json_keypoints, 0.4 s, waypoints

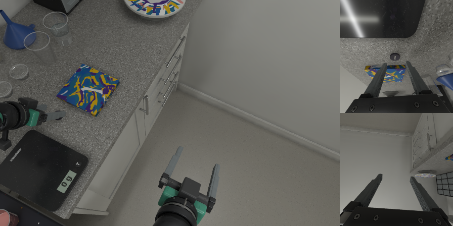R 534 -200 201, 84 0 -54, 0 100 0, 80. L 523 258 40, 52 5 -86, -11 99 0, 54. Base. Camera 384 -158 710, 41 12 -91, 43 -90 8
{"right": {"points": [433.3, -199.8, 265.3, 534.3, -249.8, 200.5, 534.3, -149.8, 200.5]}, "left": {"points": [461.2, 251.8, 143.0, 519.1, 295.0, 40.3, 527.0, 221.4, 40.5]}, "base": [0.0, 0.0, 0.000]}

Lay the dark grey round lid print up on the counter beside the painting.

{"left": {"points": [465.4, 250.8, 119.8, 521.2, 293.7, 15.9, 529.7, 220.2, 16.4]}}
